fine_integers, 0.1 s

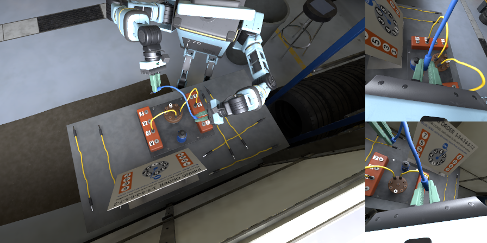R 624 -120 402, 61 26 -75, 78 -37 50, 14. L 660 93 284, 26 -71 -66, -92 -39 6, 14. Base. Camera 981 58 1071, -34 -4 -94, -27 96 6
62392,-11985,40232,22518,16596,10356,1364,65964,9256,28399,20801,-13448,8970,1369,0,0,0

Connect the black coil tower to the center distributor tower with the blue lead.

62107,-12022,39380,22905,16055,10504,0,66153,9057,28124,20662,-13372,9144,0,-2,13,-4
